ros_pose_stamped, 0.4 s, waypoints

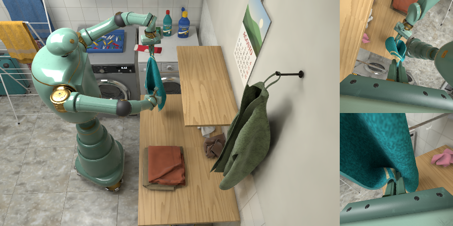R 516 54 1091, 19 81 -56, 97 -24 -1, 3. L 497 121 1408, 3 -17 -98, -98 -17 0, 3. Base. Camera 500 -1131 2450, 6 60 -80, 100 -6 3
right_pose: {position: {x: 0.5161, y: 0.0537, z: 1.0906}, orientation: {x: -0.695, y: -0.545, z: -0.366, w: 0.292}}
right_gripper: {position: 0.0029}
left_pose: {position: {x: 0.4973, y: 0.1214, z: 1.4077}, orientation: {x: 0.763, y: -0.641, z: 0.065, w: 0.058}}
left_gripper: {position: 0.0027}
base: {forward: 0.0000, left: 0.0000, turn_left: 0.000}

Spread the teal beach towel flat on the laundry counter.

right_pose: {position: {x: 0.5392, y: 0.0196, z: 1.1197}, orientation: {x: -0.764, y: -0.468, z: -0.377, w: 0.233}}
right_gripper: {position: 0.0005}
left_pose: {position: {x: 0.4976, y: 0.1212, z: 1.4080}, orientation: {x: 0.762, y: -0.642, z: 0.066, w: 0.057}}
left_gripper: {position: 0.0000}
